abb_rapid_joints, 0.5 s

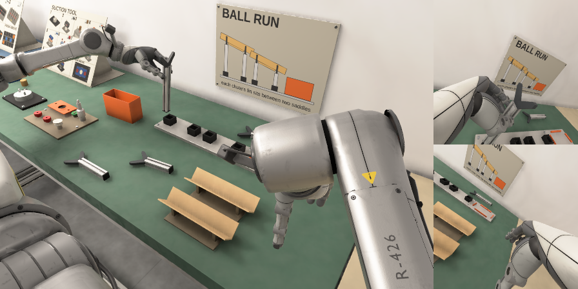R joints -10 91 39 128 -93 82 -144, 409 -385 981, 0 0 -100, 100 0 0, 104, tips 9 -10 133, 25 112 135, 7 113 135, -11 113 131. L joints 50 69 -38 92 -75 38 -135, 687 202 994, 6 -85 -52, -100 -8 2, 14, tips 16 -36 133, 26 -65 135, 7 -66 135, -11 -47 60. Torso joints 565. Base. Camera 41 -498 1387, 65 49 -58, 61 -79 1
T_ROB_R: MoveAbsJ [-10.0,91.1,38.5,127.7,-92.7,81.9,-143.7], vmax, fine, tool0;
T_ROB_R: g_MoveTo 103.7;
T_ROB_R: Set_thumb [8.8,-9.9,133.1];
T_ROB_R: Set_index [24.9,112.2,134.9];
T_ROB_R: Set_middle [6.5,112.7,135.3];
T_ROB_R: Set_ring [-11.4,113.1,131.4];
T_ROB_L: MoveAbsJ [50.2,69.3,-38.1,91.7,-74.8,38.0,-134.7], vmax, fine, tool0;
T_ROB_L: g_MoveTo 13.6;
T_ROB_L: Set_thumb [16.1,-35.5,133.4];
T_ROB_L: Set_index [26.2,-65.0,135.0];
T_ROB_L: Set_middle [7.1,-65.6,134.8];
T_ROB_L: Set_ring [-10.8,-47.0,60.1];
Set_torso [565.3];
Set_base [0.0,0.0,0.0];

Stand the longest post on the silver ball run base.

T_ROB_L: MoveAbsJ [46.6,68.7,-36.1,92.6,-72.4,35.3,-135.6], vmax, fine, tool0;
T_ROB_L: g_MoveTo 0.3;
T_ROB_L: Set_thumb [20.1,-71.5,116.4];
T_ROB_L: Set_index [22.6,-46.6,127.3];
T_ROB_L: Set_middle [5.6,-47.7,124.9];
T_ROB_L: Set_ring [-10.8,-47.0,60.2];
Set_base [0.0,-0.1,0.0];
